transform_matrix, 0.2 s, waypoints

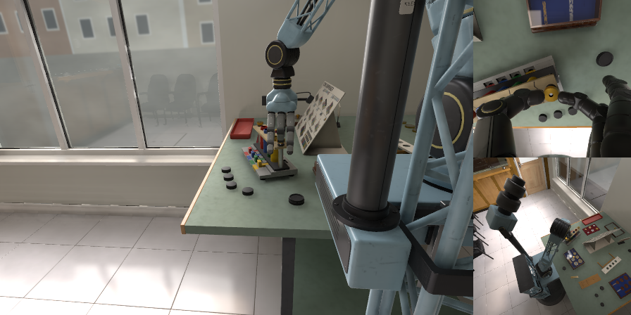R 485 302 146, 1 0 -100, -100 7 -1, 22, tips 0 -25 158, 30 100 173, 0 20 160, -30 106 172. Base. Camera -404 337 441, 92 13 -38, 12 -99 -5
matrix: -0.072 -0.997 0.007 0.485 -0.997 0.072 -0.002 0.302 0.001 -0.007 -1.000 0.146; gripper: 0.022; thumb: 0.000 -0.025 0.158; index: 0.030 0.100 0.173; middle: 0.000 0.020 0.160; ring: -0.030 0.106 0.172
base: 0.000 0.000 0.000

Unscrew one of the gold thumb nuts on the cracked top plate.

matrix: 0.340 -0.941 0.002 0.485 -0.941 -0.340 -0.006 0.302 0.006 0.000 -1.000 0.146; gripper: 0.007; thumb: 0.000 -0.018 0.155; index: 0.030 0.096 0.176; middle: 0.000 0.011 0.156; ring: -0.030 0.108 0.170
